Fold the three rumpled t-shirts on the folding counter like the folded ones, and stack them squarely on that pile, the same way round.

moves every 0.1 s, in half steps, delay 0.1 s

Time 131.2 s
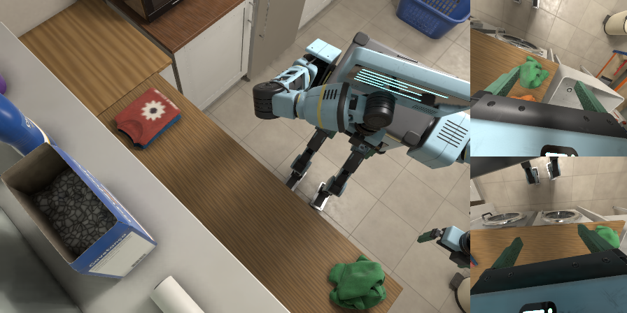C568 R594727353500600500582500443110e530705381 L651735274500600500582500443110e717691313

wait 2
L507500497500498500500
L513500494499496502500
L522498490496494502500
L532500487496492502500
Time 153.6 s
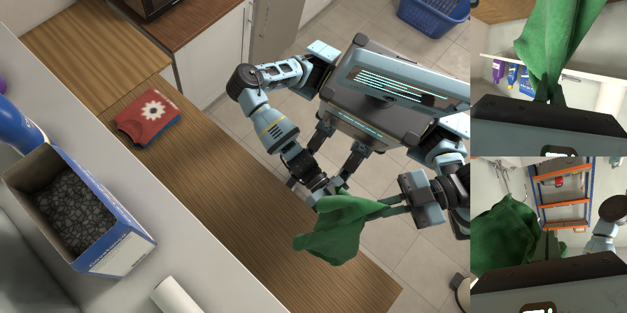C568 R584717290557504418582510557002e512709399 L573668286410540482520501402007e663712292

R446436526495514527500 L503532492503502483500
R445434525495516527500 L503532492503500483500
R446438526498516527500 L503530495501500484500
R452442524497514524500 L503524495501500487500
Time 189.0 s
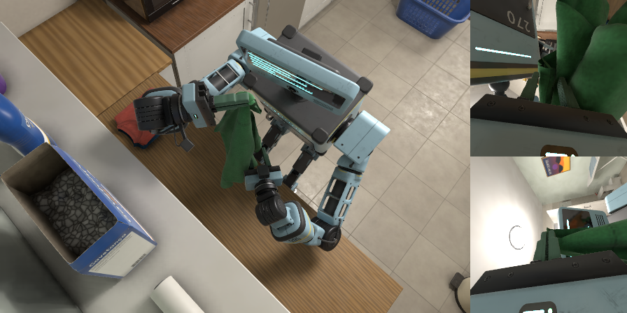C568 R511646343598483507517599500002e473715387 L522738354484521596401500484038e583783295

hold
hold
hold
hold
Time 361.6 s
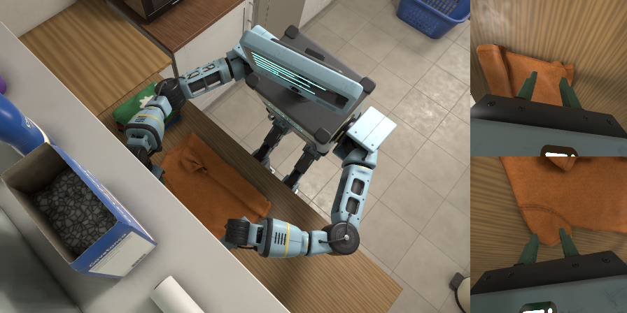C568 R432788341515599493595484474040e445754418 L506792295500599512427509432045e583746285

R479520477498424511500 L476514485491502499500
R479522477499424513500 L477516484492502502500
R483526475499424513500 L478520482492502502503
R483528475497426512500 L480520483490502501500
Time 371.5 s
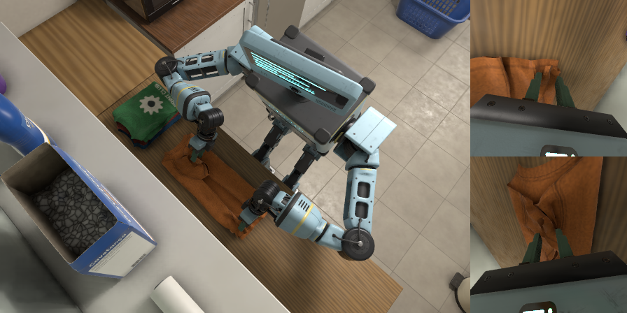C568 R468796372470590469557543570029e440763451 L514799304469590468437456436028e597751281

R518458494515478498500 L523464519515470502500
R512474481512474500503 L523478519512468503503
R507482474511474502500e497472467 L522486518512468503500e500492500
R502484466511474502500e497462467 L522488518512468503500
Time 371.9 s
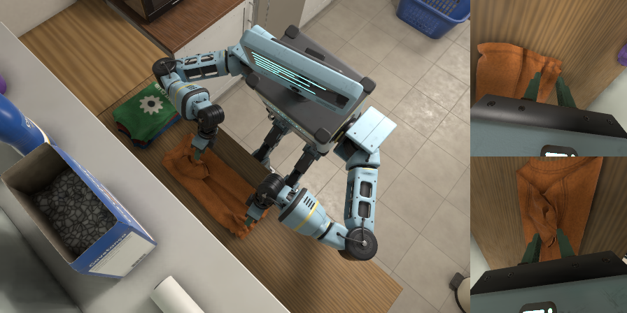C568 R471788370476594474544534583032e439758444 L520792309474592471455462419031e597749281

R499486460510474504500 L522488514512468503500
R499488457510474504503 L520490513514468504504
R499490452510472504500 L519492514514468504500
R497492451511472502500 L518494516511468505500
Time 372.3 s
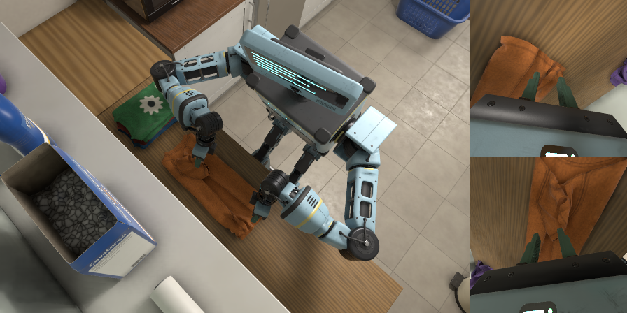C568 R471785361479595477525528592035e439752436 L524790312478594475477470408035e598748281

R497494451511474502500 L516496517511468505500
R500494451508474503503 L516498517512468503503
R505496451508474503500 L516498517514468504500
R507498455510472504500 L516498517511468505500
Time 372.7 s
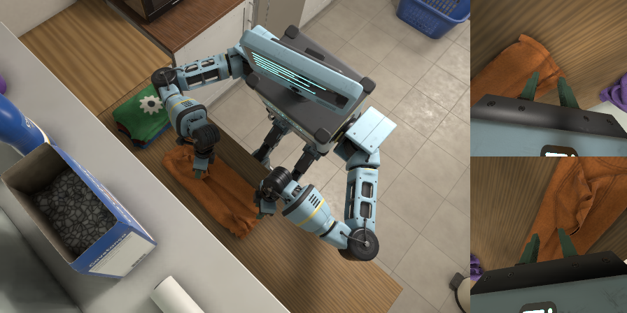C568 R471784351481596480505522597038e442750426 L528789315480596478501478403038e598749281

R510500457510470504500 L516500517511470502500
R515502457508468503500 L512502519511470502500
R519504458506468501500 L512504519509470501500e494500501
R521504459506466501505 L512506519509470501505e496490500
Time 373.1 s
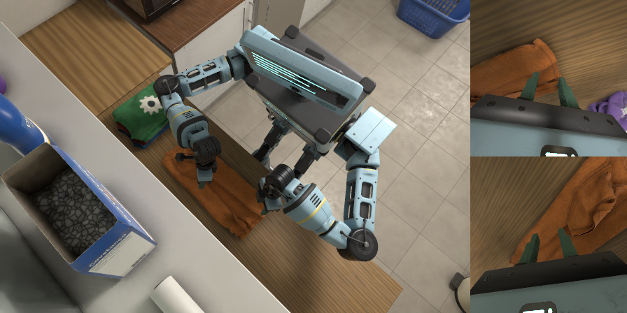C568 R474784341484597483483515597038e445748417 L530789319483597481524486404038e598751281

R522504457507466504500 L510508518508472503500
R526508455508466503500 L511510521509472501500
R527508453508466503500e526488455 L509510520509470501500
R530510452508466503500 L509512520509470501500
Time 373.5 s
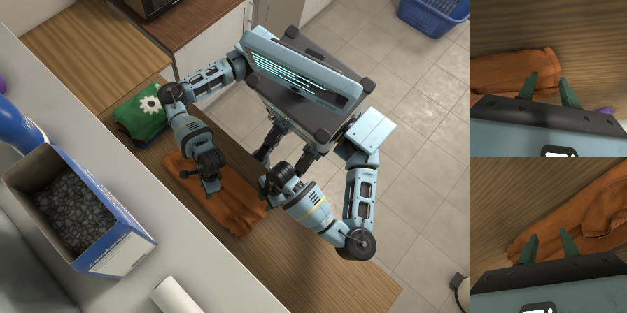C568 R479785332486598484458509590043e450747408 L533791324486598484545492411043e597750281

R532512452508466503500 L508514521508470503500e494496501
R533514455506468501503 L506516520508472503500e496484500
R528512463505474503500 L506514518506478501503
R520510475503482502500 L504510512506484499500
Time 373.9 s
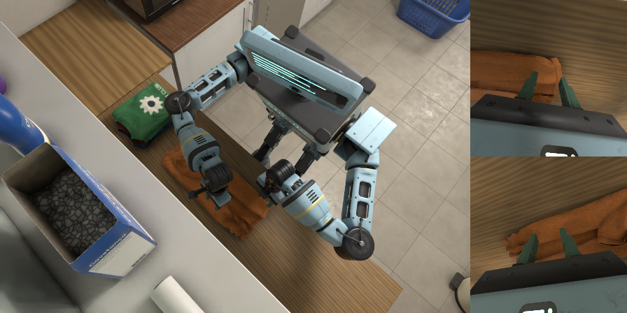C568 R486788322488598487437503578046e457746398 L534794328487598486563497423044e595750281

R511504486502490501496 L500504507503492499496
hold
hold
hold
hold
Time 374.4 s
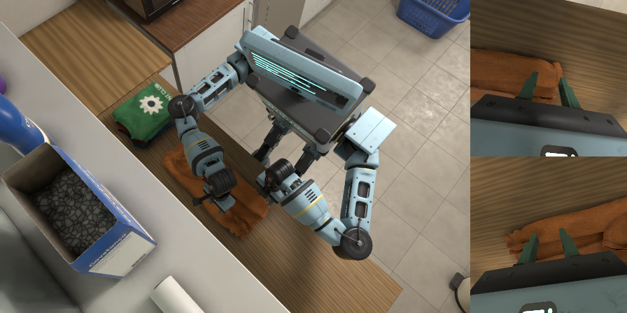C568 R488789320488598488432501574042e460746394 L534795329488598487567499426042e594751282

hold
R510500492
R522502480
R533504469 L502502501
R539508463 L502504501
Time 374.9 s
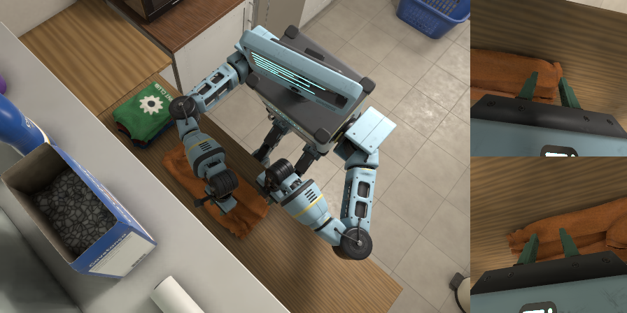C568 R490789318488599488432501574042e462746392 L534795329488598487567499426042e594751282

R539514463 L499506502
R534516467 L499508502
R531520470 L499508502
R529520473 L499510502
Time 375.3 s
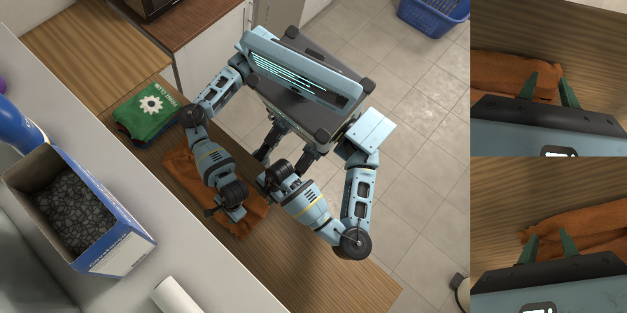C568 R499792310488599488433501574042e470747385 L534796330488599487567499426042e594751282

R524524477 L498514503
R519528481 L498516503
R515536483 L498524503
R513542487 L496532502
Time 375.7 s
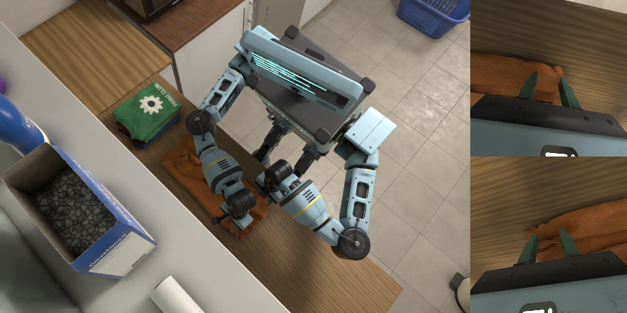C568 R504797305488599488432501574042e476749381 L534799330488599487567499426042e594753282

R508538491 L498532503502500501500
R506530494 L498524503
R502514497 L499512502
R500506500
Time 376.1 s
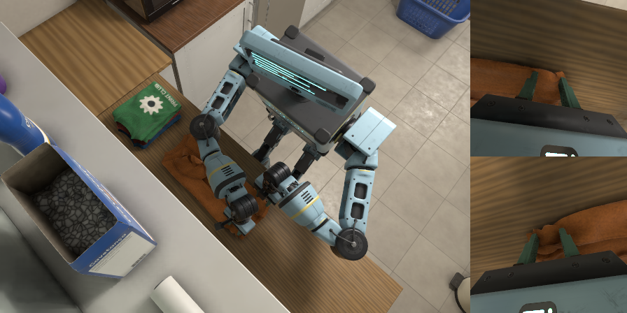C568 R506805303488599488432501574042e479753379 L534805331488599488567499426042e594757283

hold
hold
hold
R500502500 L500502500
R500504500 L498504499
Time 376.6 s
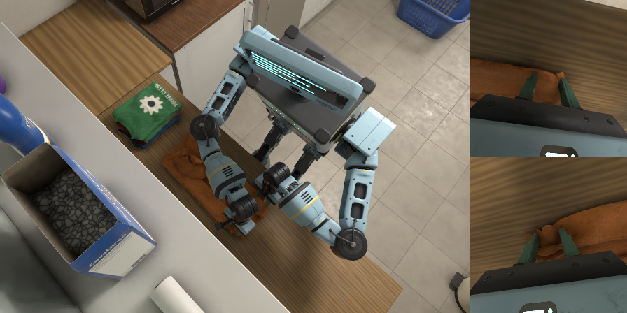C568 R506805303488598488432501574042e479754379 L533805331488599488567499426042e594757283

R500506500 L498506499
R498506499
R498506499 L500504500
R500506500500502500490 L500506500500500500490
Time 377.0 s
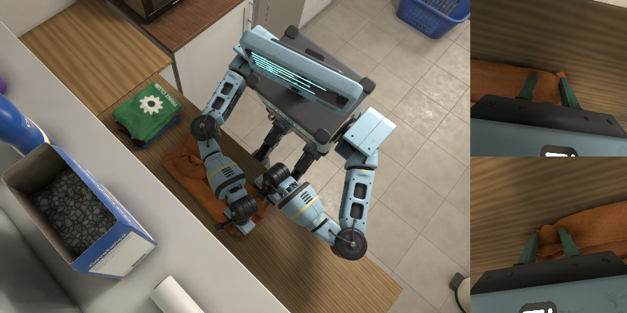C568 R506807303488598488432501574042e479754379 L533806331488599488567499426042e594758283

R500506500500502500490 L497506501500500500490
R496504502500500500490 L496504502500500500490
R495504504 L496504502
R495506504501500498490 L496506502500500500490
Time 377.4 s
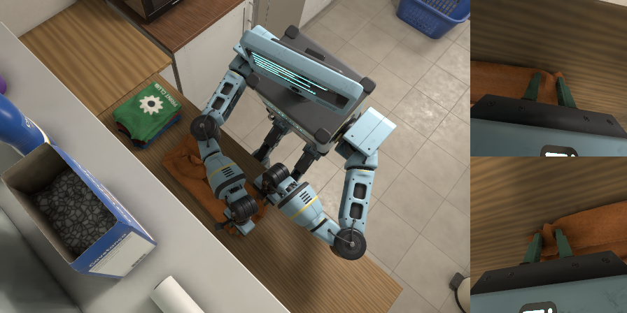C568 R506807303488598487433501574025e479755379 L533807331488598488567499426028e594758283

R493504503 L496504502
R493504503502500501494 L496504502500500500490
R493506503 L495504504500500500490
R495506504500500500494 L495504504500500500495
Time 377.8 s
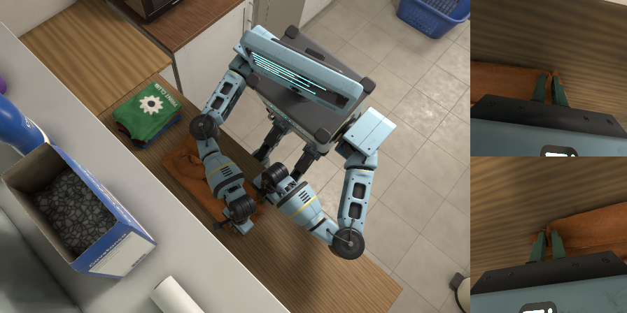C568 R505807303488599488433501574013e478755380 L532808331487598488567499426012e593759283

R494506506
R494504506 L496506502
R493506503502500501500 L495504504
R493506503 L495504504
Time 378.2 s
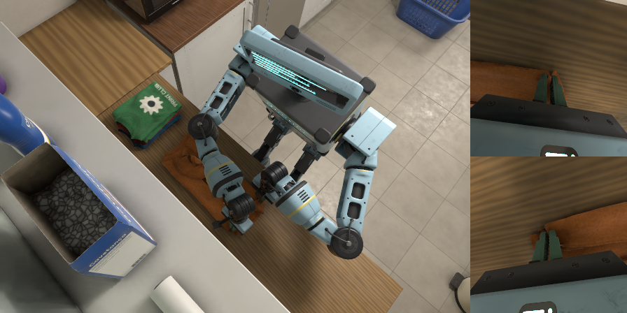C568 R504807304489599487433502574005e477755381 L531808332487598487567499426008e592759283

hold
hold
hold
R495494504503500502500 L497494501
R491482506 L496480502503498502500
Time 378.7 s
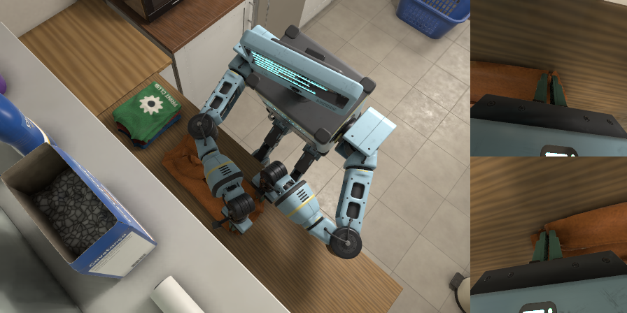C568 R504807305489599488433502574005e477755381 L531807333487598487567499426008e591759284

R489464507504500505500 L491464506505498503500
R486452510506500506500 L489454510505500503500
R487450513506500506500 L488450511505500503500
R486454515506500506500 L485452512504500505500
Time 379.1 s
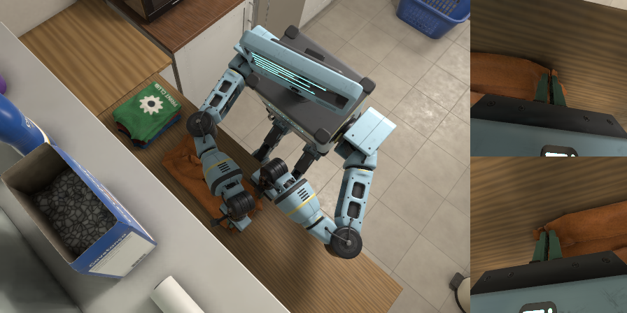C568 R501799306485598491433497574005e476751381 L529799334485598491567503426007e589756284

R482456517504500505500 L481454516504500505500
R481456519504500505500 L481456519505500503500
R477456521505500503500 L477456521505500503500
R476456523505500503500 L476458523504500505500e473472509
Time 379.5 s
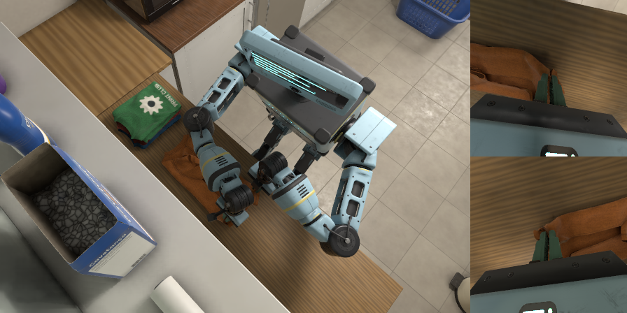C568 R497789310481598494433492574005e474746382 L525789338482598494567508427006e585752284

R473460525504500505500 L474462526504500505500
R474462526504500505500e479462518 L473462528504500505500
R478472524 L478470524
R482478517503500502500e487470513 L484478518503500502500
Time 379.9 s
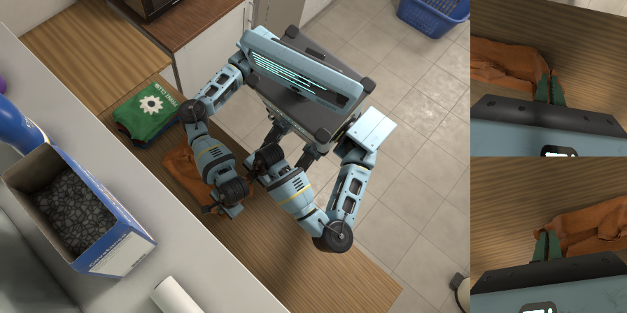C568 R492781316478598497433488574005e470739385 L519781343479598497567512427006e579747286

R492490509 L491490511
L496496502
hold
R500500500
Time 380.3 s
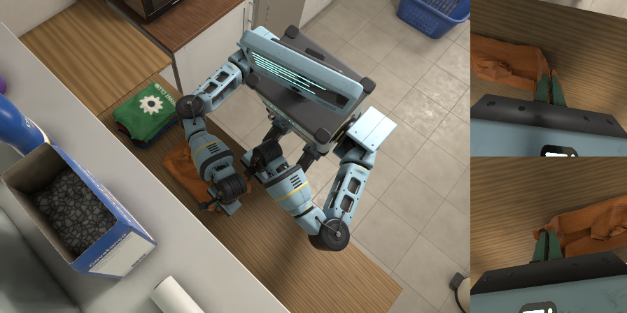C568 R490779317478597498433486573005e468735387 L518779345478598498567513427006e576745288

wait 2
B500497500
B500492500
B500486500
B500481500
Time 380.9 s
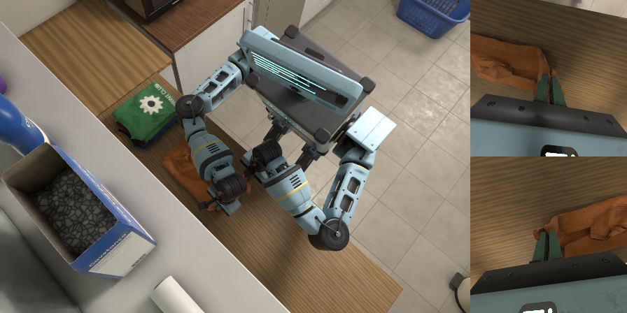C568 R490779318478597498433486573005e467735388 L517779345478598498567514427006e575745289

B500475500
B500471500
B501468500
B501466500
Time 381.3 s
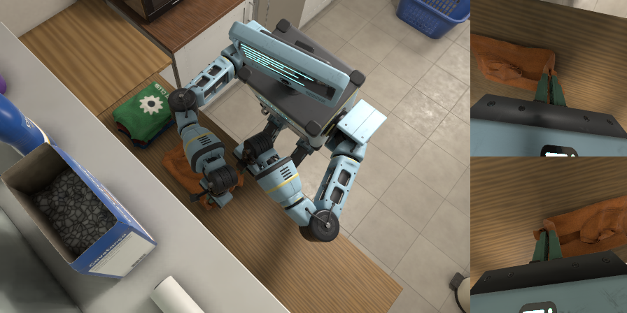C568 R482779325478597498433486573005e460735395 L510779353478598498567513427006e568745296

B500464500
B500464500
B500464500
B500467500
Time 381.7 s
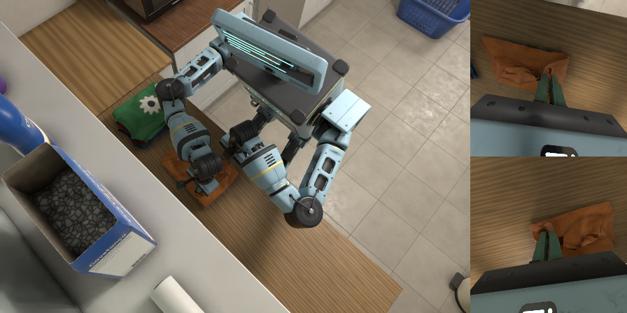C568 R471779336478597498433486573005e449735405 L499779363478598498567513427006e556745306

B500469500
B501472500
B501476500
B500482500
